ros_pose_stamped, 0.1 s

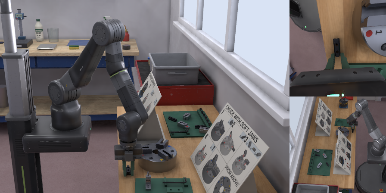R 358 -360 15, 0 0 -100, 100 3 0, 19. Base. Camera 332 -1647 805, 6 94 -33, 100 -6 1
pose: {position: {x: 0.3576, y: -0.3604, z: 0.0149}, orientation: {x: 0.696, y: 0.718, z: 0.001, w: 0.002}}
gripper: {position: 0.0185}
base: {forward: 0.0000, left: 0.0000, turn_left: 0.000}

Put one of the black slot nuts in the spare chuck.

pose: {position: {x: 0.3578, y: -0.3597, z: 0.0351}, orientation: {x: 0.727, y: 0.687, z: 0.005, w: 0.004}}
gripper: {position: 0.0000}
base: {forward: 0.0000, left: 0.0001, turn_left: 0.000}
